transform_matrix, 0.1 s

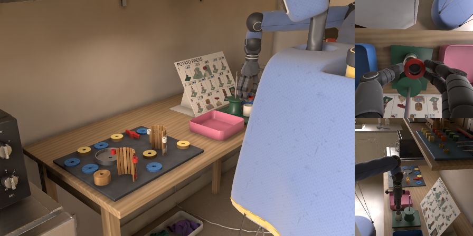R 586 -471 124, -1 1 -100, -8 100 1, 45, tips 0 -34 177, 15 33 178, -15 33 178. Base. Camera -376 844 645, 70 -61 -37, -66 -75 0
matrix: -0.997 -0.077 -0.006 0.586 -0.077 0.997 0.011 -0.471 0.005 0.012 -1.000 0.124; gripper: 0.045; thumb: 0.000 -0.034 0.177; index: 0.015 0.033 0.178; middle: -0.015 0.033 0.178
base: 0.000 0.000 0.000

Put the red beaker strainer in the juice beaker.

matrix: -0.998 -0.067 -0.005 0.589 -0.067 0.998 0.000 -0.477 0.005 0.001 -1.000 0.116; gripper: 0.030; thumb: 0.000 -0.022 0.174; index: 0.015 0.025 0.176; middle: -0.015 0.023 0.176
